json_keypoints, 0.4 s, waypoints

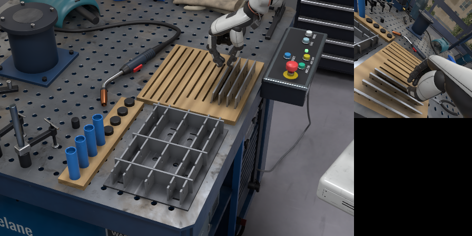R 671 -72 93, -4 -1 -100, 95 30 -4, 10, tips 22 51 176, 34 82 179, 9 82 178, -14 57 94, -30 56 85. Base. Camera -189 1246 1129, 49 -60 -63, -78 -63 0
{"arm": {"points": [675.7, -70.5, 212.5, 656.6, -76.5, 93.3, 684.8, -67.7, 92.0], "thumb": [21.7, 51.3, 176.1], "index": [33.9, 82.3, 178.5], "middle": [8.6, 82.2, 177.9], "ring": [-14.3, 57.0, 93.6], "little": [-30.4, 55.7, 84.5]}, "base": [0.0, 0.0, 0.000]}

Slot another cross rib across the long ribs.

{"arm": {"points": [677.7, -69.7, 174.2, 658.4, -75.6, 55.0, 686.9, -66.8, 53.7], "thumb": [21.7, 50.5, 176.6], "middle": [8.5, 82.1, 177.8], "ring": [-14.3, 56.9, 93.5], "little": [-30.0, 55.9, 84.6]}, "base": [-0.2, -0.1, 0.000]}
